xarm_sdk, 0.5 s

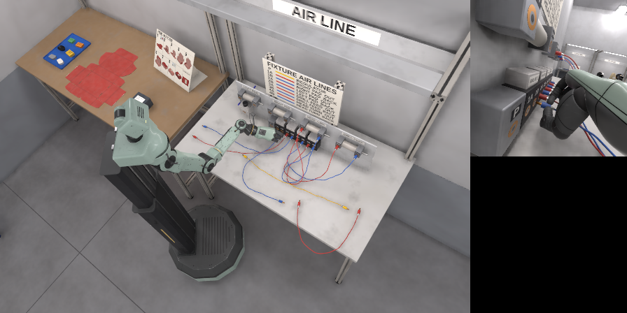R 637 386 48, 62 10 -78, 69 -55 47, 0, tips 23 41 129, 25 67 131, 8 54 76, -13 52 67. Base. Camera 609 -826 1925, -12 50 -86, 99 -2 -15
arm.set_servo_cartesian([636.9, 386.2, 47.7, 148.9, -24.1, 65.4])
arm.set_gripper_position(0)
arm.move_thumb(23.4, 41.3, 128.5)
arm.move_index(24.6, 67.0, 130.6)
arm.move_middle(8.4, 53.9, 75.6)
arm.move_ring(-13.4, 52.4, 66.8)
base.move(0.0, 0.0, 0.0)

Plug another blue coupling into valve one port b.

arm.set_servo_cartesian([639.4, 389.9, 48.6, 148.9, -24.2, 65.4])
arm.move_thumb(24.4, 48.2, 125.6)
arm.move_index(25.6, 61.9, 127.7)
arm.move_middle(8.4, 53.9, 75.5)
arm.move_ring(-13.4, 52.5, 66.7)
